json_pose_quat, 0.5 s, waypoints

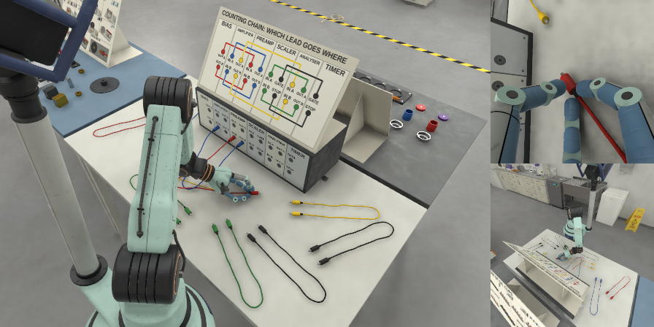R 433 126 17, 53 -65 -54, -34 42 -84, 14, tips 0 -16 145, 12 7 145, -12 7 145. Base. Camera -130 -355 925, 52 46 -72, 66 -75 0
{"arm": {"position": [0.433, 0.126, 0.017], "rotation": [0.161, -0.295, 0.827, -0.451], "gripper": 0.014, "thumb": [0.000, -0.016, 0.145], "index": [0.012, 0.007, 0.145], "middle": [-0.012, 0.007, 0.145]}, "base": [0.000, 0.000, 0.000]}

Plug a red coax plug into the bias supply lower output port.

{"arm": {"position": [0.433, 0.125, 0.015], "rotation": [0.162, -0.295, 0.827, -0.451], "gripper": 0.002, "thumb": [0.000, -0.019, 0.147], "index": [-0.004, -0.003, 0.135], "middle": [0.004, -0.002, 0.136]}}
